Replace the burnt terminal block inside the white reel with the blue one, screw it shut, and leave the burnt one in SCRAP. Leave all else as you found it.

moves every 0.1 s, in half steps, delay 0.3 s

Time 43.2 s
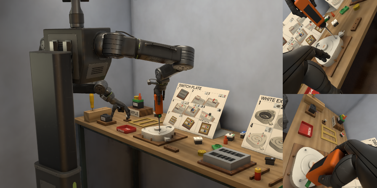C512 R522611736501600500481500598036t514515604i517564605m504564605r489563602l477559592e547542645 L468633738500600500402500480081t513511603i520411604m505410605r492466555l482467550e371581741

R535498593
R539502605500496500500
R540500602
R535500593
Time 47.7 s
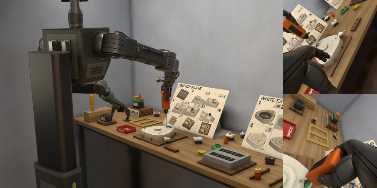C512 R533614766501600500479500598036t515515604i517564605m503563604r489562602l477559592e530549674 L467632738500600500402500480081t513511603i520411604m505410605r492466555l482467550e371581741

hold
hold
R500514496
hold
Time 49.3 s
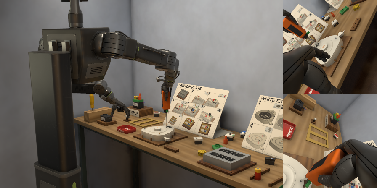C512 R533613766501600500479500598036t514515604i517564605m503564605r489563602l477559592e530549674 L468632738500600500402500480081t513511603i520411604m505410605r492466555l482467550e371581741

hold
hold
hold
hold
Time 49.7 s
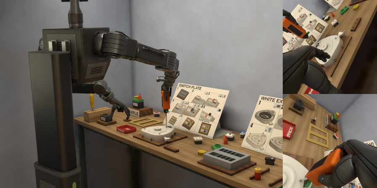C512 R533613766501600500479500598036t514515604i517564605m503564605r489563602l477559592e530549674 L467632738500600500402500480081t513511603i520411604m505410605r492466555l482467550e371581741

hold
hold
hold
R500512496
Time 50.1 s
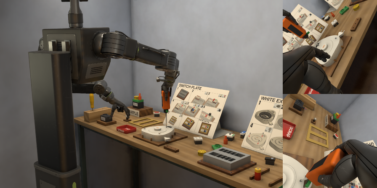C512 R533613766501600500479500598036t514515604i517564605m503564605r489563602l477559592e530549674 L467632738500600500402500480081t513511603i520411604m505410605r492466555l482467550e371581741

R500504496
R500494496
R501484495
R498474497e510480497
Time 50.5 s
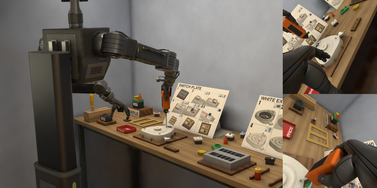C512 R533613766501600500479500598036t514515604i517564605m503564605r489563602l477559592e530549674 L467632738500600500402500480081t513511603i520411604m505410605r492466555l482467550e371581741

R487462498e510474501
R469458502500498500500e505472504
R438462509500496500500e496480516
R409472519500494500500e484484524
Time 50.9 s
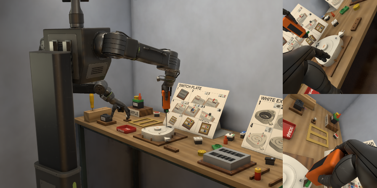C512 R534612766500600499479501598036t514515604i517564605m503564605r489563602l477559592e531547673 L468633738500600500402500480081t513511603i520411604m505410605r492466555l482467550e371581741

R391478528501494502500t500534488e474484534
R386482528501494502500e469488537
R402484524501494502500e469490535
R423486516e474492530
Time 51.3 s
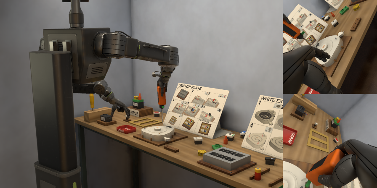C512 R525606768501600499477501597036t514515604i517564605m503564605r489563602l477559592e532543674 L468632738500600500402500480081t513511603i520411604m505410605r492466555l482467550e370581741

R453490507
R477494500500498500500
hold
R500496496
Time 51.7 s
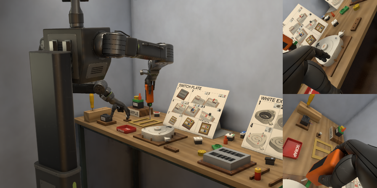C512 R508604773500600500474500597036t513515604i517564605m503564605r489563602l477559592e527541680 L468632738500600500402500480081t513511603i520411604m505410605r492466555l482467550e370581741

hold
hold
hold
hold
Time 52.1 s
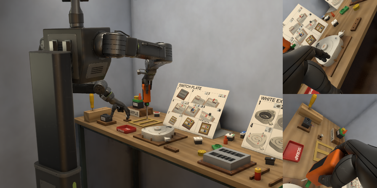C512 R505603774500600500473500596036t513515604i517564605m503564605r489563602l477559592e526540681 L468632738500600500402500480081t513511603i520411604m505410605r492466555l482467550e370581741

B504503505
B512508513
B521513522
B529519530
B536524538
Rt502534488 B542529544
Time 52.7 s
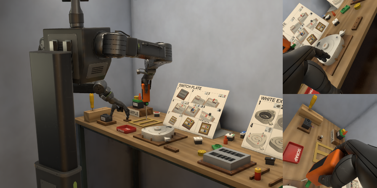C512 R504603775500600500472500596036t513515604i517564605m503564605r489563602l477559592e525540685 L467632739500600500402500479081t513511603i520411604m505410605r492466555l482467550e369581742

B546532549
B549535553
B551536556
B552536556
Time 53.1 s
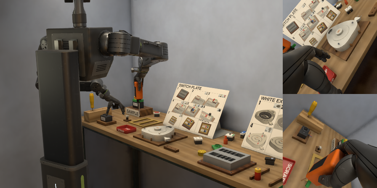C512 R491604803499600500461500592036t513515604i517564605m503564605r489563602l477559592e522540713 L458633763500600500405500468081t513511603i520411604m505410605r492466555l482467550e361581754

B551535554
B548534552
B544531548
B539527542
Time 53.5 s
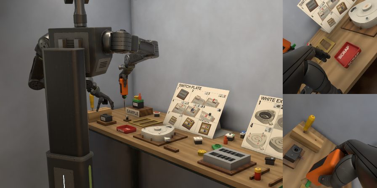C512 R465604838500600499447500585036t513515604i517564605m503564605r489563602l477559592e511540755 L439632793500600500411500453081t513511603i520411604m505410605r492466555l482467550e345581768

B533522535
B525517527
B517511518
B508505509
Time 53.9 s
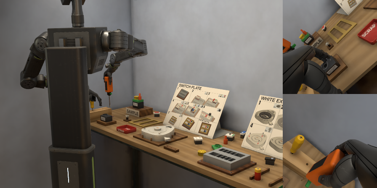C512 R438604866500600499436501576036t513515604i517564605m503564605r489563602l477559592e495540789 L418633817500600500419500441081t513511603i520411604m505410605r492466555l482467550e329581779

hold
hold
hold
hold
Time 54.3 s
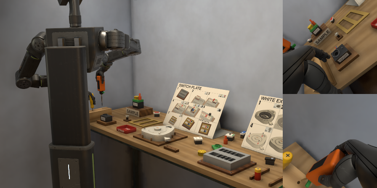C512 R425604876500600499431501573036t513515604i517564605m503564605r489563602l477559592e488540802 L409633826500600500423500437081t513511603i520411604m505410605r492466555l482467550e322581783

hold
hold
hold
hold
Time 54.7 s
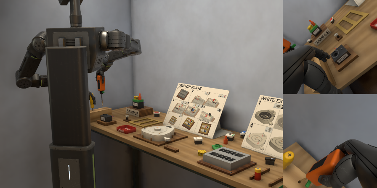C512 R426603875500600500431500573036t513515604i517564605m503564605r489563602l477559592e488540802 L410632825500600500423500437081t513511603i520411604m505410605r492466555l482467550e322581783

R507512491
R508530493
R509542495
R505546497t503533488
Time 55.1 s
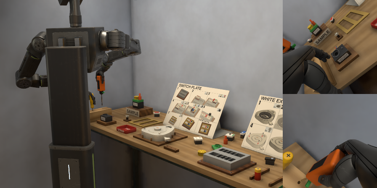C512 R426604875500600499431500573036t513515604i517564605m503564605r489563602l477559592e488540802 L409633826500600500423500437081t513511603i520411604m505410605r492466555l482467550e322581783

R502556496
R500566496
R501568495
R501560495
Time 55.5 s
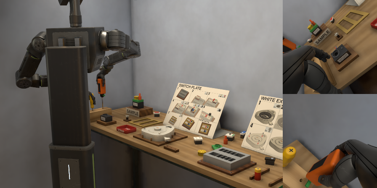C512 R427610875500600499431500573036t514515604i517564605m503564605r489563602l477559592e487544802 L409633826500600500423500437081t513511603i520411604m505410605r492466555l482467550e322581783

R501538495
hold
R501502495
hold
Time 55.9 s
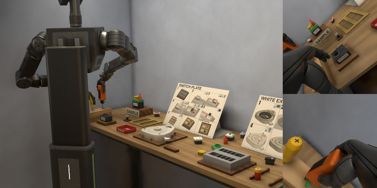C512 R427622875500600499431500572036t515515604i517564605m503564605r489563602l477559592e482552800 L409632826500600500423500437081t513511603i520411604m505410605r492466555l482467550e322581783

hold
Rt500527492i500484496m500492498r501496499
R501498497t500519496i500489498m500495499r500497500
Rt500507499i500496499m500498499r500499500
Rt500499500i500501500m500501500r500501500l500501500
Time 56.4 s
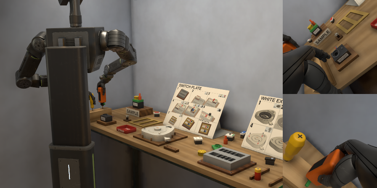C512 R427624875500600500431500573036t515515604i517564605m503564605r489563602l477559592e481553800 L409633826500600500423500437081t513511603i520411604m505410605r492466555l482467550e322581783

Rr500502500l500502500
Rt500499500i500502500m500502500r500502500l500503500
Rt500499500i500502500m500503500r500503500l500503500
Rt500494500i500506500m500506500r500506500l500507500
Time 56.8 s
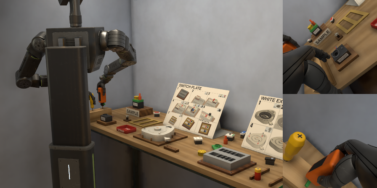C512 R427625875500600500431500573039t515513604i517565605m503565605r489564602l477560592e481554800 L409633826500600500423500437081t513511603i520411604m505410605r492466555l482467550e322581783

Rt499490500i500510500m500511500r500511500l500514500
Rt499489500i500511500m500511500r500511500l500515499
Rt499493500i500506500m500507500
Rt499497500m500502500
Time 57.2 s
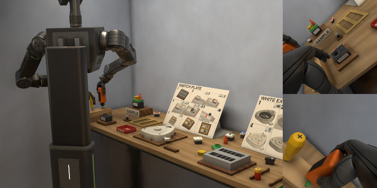C512 R427624875500600500431500573047t515510605i517570606m503569605r489568602l476566592e481554800 L409632826500600500423500437081t513511603i520411604m505410605r492466555l482467550e322581783

hold
R502494496
R502480496
R502460496e516472507
R502436496e526458508
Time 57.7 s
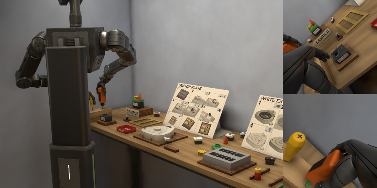C512 R427624875500600499431500573064t513501605i517578606m503578605r489578602l476578590e481554800 L409632826500600500423500437081t513511603i520411604m505410605r492466555l482467550e322581783

R501418495e528448511
R501410495
R500410496
R501422497
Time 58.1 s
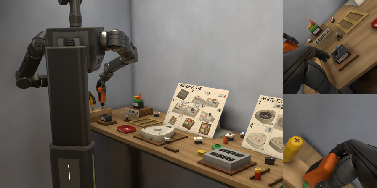C512 R427619875500600500431500573064t513501605i517578606m503578605r489578602l476578590e483550801 L409633826500600500423500437081t513511603i520411604m505410605r492466555l482467550e322581783

R501438497
R501462497
hold
hold
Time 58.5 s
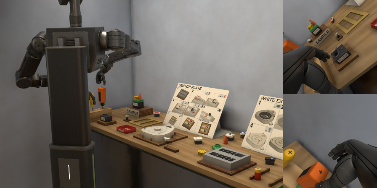C512 R427606875500600500431500573064t513501605i517578606m503578605r489578602l476578590e488541802 L409632826500600500423500437081t513511603i520411604m505410605r492466555l482467550e322581783

hold
hold
Ri501501500
Rt500497500i501504500m500502500r500494499l501499500
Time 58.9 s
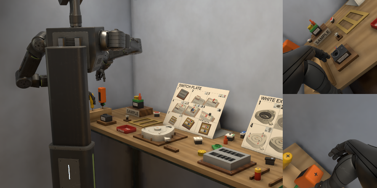C512 R427600875500600500431500573064t513501605i517578606m503578605r489578602l476578590e489538802 L409632826500600500423500437081t513511603i520411604m505410605r492466555l482467550e322581783

Rt500493500i502507500m501506501r500478493l502485502
Rt500490499i502507500m502510500r502458472l505462493
Rt500491499i502507499m502510500r503463458l506455472
Rl503471461
R502498496i500503499l501491469
Rl499501484
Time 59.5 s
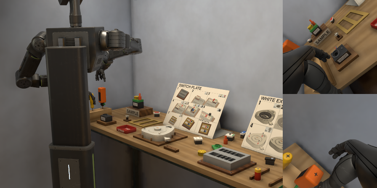C512 R427600875500600500431500573077t513494605i519585606m504583606r489554594l478562592e489539802 L409632826500600500423500437081t513511603i520411604m505410605r492466555l482467550e322581783

Rr500500496l501501494
R505500485500502500500r500501496
R512506465500508500500
R523514437500514500500e555482483
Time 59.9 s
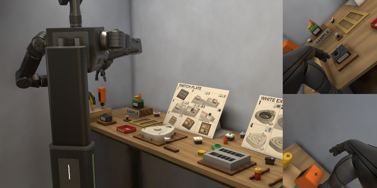C512 R427600875500600500431500573081t513489603i520589604m505589605r492533559l482533553e489539802 L409632826500600500423500437081t513511603i520411604m505410605r492466555l482467550e322581783

R533520411500522500500
R540524392500526500500
R542526379498528501500
R544528376498528501500
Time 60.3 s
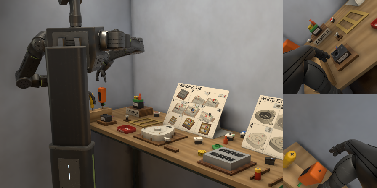C512 R428600872500600500433500574081t513489603i520589604m505589605r492534555l483533550e494537801 L409633826500600500423500437081t513511603i520411604m505410605r492466555l482467550e322581783

R545528377498530501500
R550530381500532500500
R558534386500536500500
R567538394499540498500e559540432
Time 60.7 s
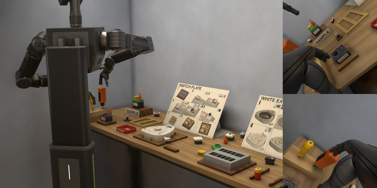C512 R435605851500600500447500585081t513489603i520589604m505589605r492534555l483533550e509537794 L409632826500600500423500437081t513511603i520411604m505410605r492466555l482467550e322581783

R576542405499544498500e555534432
R584544422499544498500 L511498503500496500500t500495501i500508501m500506500
R590546439499546498500 L530498515500488500500t500489501m500511500
R595544460499546498500 L554498528500478500500t500491501m500512500
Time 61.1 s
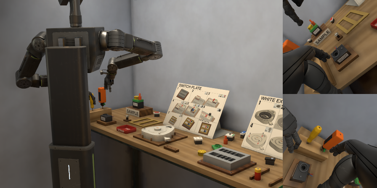C512 R445611832500600501465499594081t513489603i520589604m505589605r492534555l483533550e520545782 L409632826500600500423500437081t513511603i520411604m505410605r492466555l482467550e322581783

R598544476499546498500 L577498540500470500500t500494500i500505500m500505500
R601544493500546500500e527508451 L593498547500464500500t500499500i500501500
R605544507500546500500e520502463 L604496552503460501500t500490501i500506501m500504500r500500499l500500499
R605544519500544500500 L605496551503460501500t500498500i500502500m500502500r500500501l500501500
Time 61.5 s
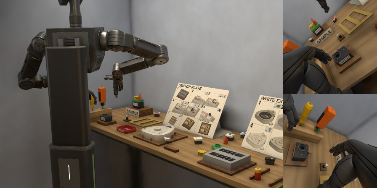C512 R459618821500600500492500600081t513489603i520589604m505589605r492534555l483533550e528550770 L414632828500600500426500432070t513502605i520419605m505420605r492466555l482467550e327584784

R602542530501544497500 L603494551503460501500t500493500i500503500m500503500r500500499l500500499
R589536533501538497500 L591496543502464499500t500487499i500506500m500506499r500500498l500500498
R570526531501530497500 L575496536502470499500t500502500i500499500m500499500r500500501l500499500
R546516522502520499500 L552496525502480499500m500498500r500500501l500500501
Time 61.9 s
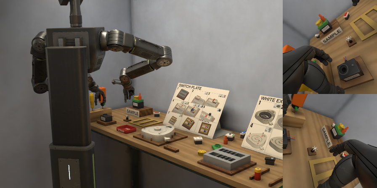C512 R477626821499600500519500598081t513489603i520589604m505589605r492534555l483533550e532551762 L430632837500600499443499418059t513495605i520424606m505424605r492466555l482467550e348591787

hold
hold
R497498499 L498498501502498499500
L497498499
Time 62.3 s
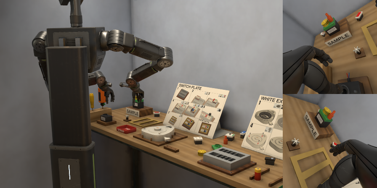C512 R491632827500600500537500593081t513489603i520589604m505589605r492534555l483533550e533552761 L445632843500600499459499409057t513494605i520424606m505425605r492466555l482467549e366591790

hold
hold
hold
hold
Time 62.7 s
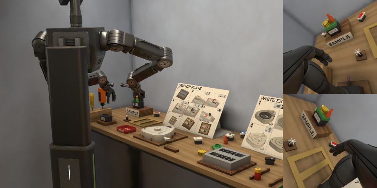C512 R492632827500600501539499592081t513489603i520589604m505589605r492534555l483533550e533552761 L446632844500600500461500408062t513497605i520423606m505424605r492466555l482467550e368591790

R496498500 L495500499
L493500500
hold
hold
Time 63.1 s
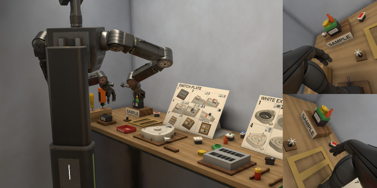C512 R492632827500600501539499592081t513489603i520589604m505589605r492534555l483533550e533552761 L446632844500600500461500408062t513497605i520423606m505424605r492466555l482467550e368591790

hold
hold
B496497495
B487492486
R499498494500500500500 B476486475
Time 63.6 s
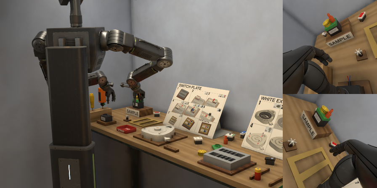C512 R492632828500600501539499592081t513489603i520589604m505589605r492534555l483533550e532552761 L445632844500600500461500408062t513497605i520423606m505424605r492466555l482467550e367591790

B466481464
B458476455
B451472448
B446469443
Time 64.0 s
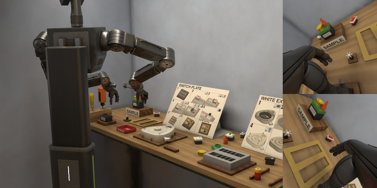C512 R499632817501600500544500590081t513489603i520589604m505589605r492534555l483533550e536552751 L454633836501600500456500410062t513497605i520423606m505424605r492466555l482467550e372592785

B443468440
B442468438
B442468439
B445469442
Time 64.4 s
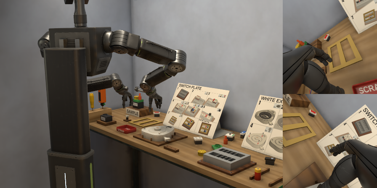C512 R518632783500600500555500583081t513489603i520589604m505589605r492534555l483533550e546552710 L475632808500600500444500417062t513497605i520423606m505424605r492466555l482467550e388592769

B451472447
L497500502500500500500 B458476454
B466480464
B475485474
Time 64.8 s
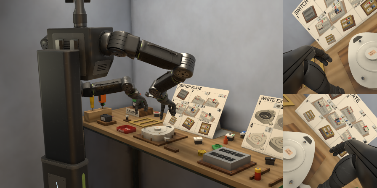C512 R536632731500600500571499571081t513489603i520589604m505589605r492534555l483533550e549553660 L499632764500600500429500429062t513497605i520423606m505424605r492466555l482467550e405591746

B486492484
hold
hold
hold
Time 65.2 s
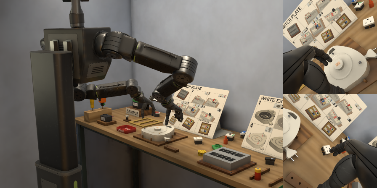C512 R541632704500600501577499563081t513489603i520589604m505589605r492534555l483533550e546553629 L508632741500600501423500437062t513497605i520423606m505424605r492466555l482467550e413591730

hold
hold
hold
hold
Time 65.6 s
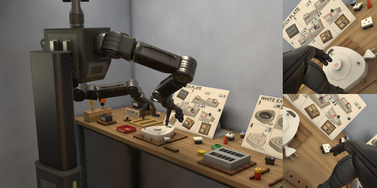C512 R541633705500600500578500563081t513489603i520589604m505589605r492534555l483533550e546553626 L508633741500600500422500437062t513497605i520423606m505424605r492466555l482467550e414591729

hold
hold
L513508518
L528518535
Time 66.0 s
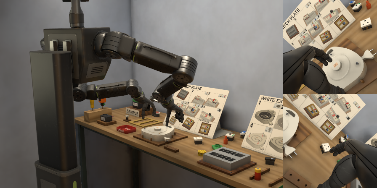C512 R541632704500600500578500563081t513489603i520589604m505589605r492534555l483533550e546552626 L508632740500600500422500437062t513497605i520423606m505424605r492466555l482467550e414591729

R498498497 L547530556
L556536567
L556534567
L545528555
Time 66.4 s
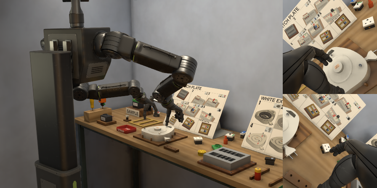C512 R541632704500600500578500563081t513489603i520589604m505589605r492534555l483533550e546552626 L511634744500600500422500437062t513497605i520423606m505424605r492466555l482467550e416590729

L525516534
L509506515
L500498504
hold
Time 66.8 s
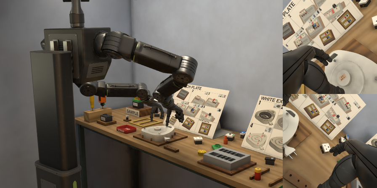C512 R541632704500600500578500563081t513489603i520589604m505589605r492534555l483533550e546552626 L521640755499600500422499437062t513498605i520423606m505423605r492466555l482467550e427585730

hold
hold
L497514499t500497500i500503500m500503500
L497532499t500496500i500501500e512492500
